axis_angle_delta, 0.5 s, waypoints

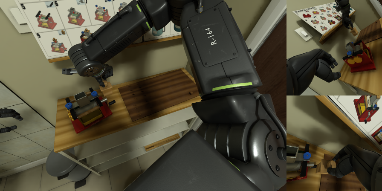R 530 -156 231, 0 -1 -100, 78 -63 0, 11, tips 13 22 104, 13 54 105, 6 38 53, -9 35 47, -18 35 43. L 568 184 199, 23 -39 -89, -45 77 -45, 20, tips 12 -23 104, 18 -56 105, 3 -55 105, -10 -56 102, -23 -58 92. Base. Head -38 50. Camera 115 -47 608, 51 -40 -76, -62 -79 0

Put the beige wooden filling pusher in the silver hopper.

right position: 5.8 10.4 2.7; rotation: 0.07 -0.02 1.00 6.4; gripper: 0.0; thumb: 0.1 1.5 -0.4; index: 0.2 -1.4 -0.4; middle: 0.0 0.0 0.0; ring: 0.0 0.0 0.0; little: 0.0 0.0 0.0
left position: 0.0 0.0 0.0; gripper: 2.0; thumb: 0.0 0.0 0.0; index: 0.0 0.0 0.0; middle: 0.0 0.0 0.0; ring: 0.0 -0.1 0.0; little: 0.0 -0.1 0.0
base: 0.0 0.0 0.0
head: 0.1 0.0
